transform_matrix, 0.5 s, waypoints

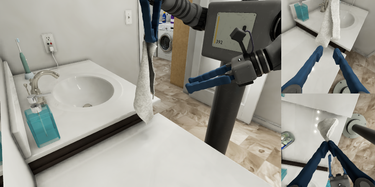R 575 41 1209, 0 0 -100, -87 -50 0, 0. L 496 157 1075, 48 -72 -50, -83 -56 0, 30. Camera 873 480 1301, -44 -76 -47, -86 51 -3
right matrix: 0.499 -0.867 0.002 0.575 -0.867 -0.499 0.000 0.041 0.001 -0.002 -1.000 1.209; gripper: 0.000
left matrix: 0.281 -0.829 0.484 0.496 -0.416 -0.560 -0.717 0.157 0.865 0.000 -0.502 1.075; gripper: 0.030

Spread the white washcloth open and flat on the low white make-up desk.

right matrix: 0.509 -0.861 0.000 0.575 -0.861 -0.509 -0.006 0.041 0.005 0.003 -1.000 1.209
left matrix: 0.276 -0.833 0.479 0.495 -0.421 -0.553 -0.718 0.156 0.864 -0.003 -0.504 1.075
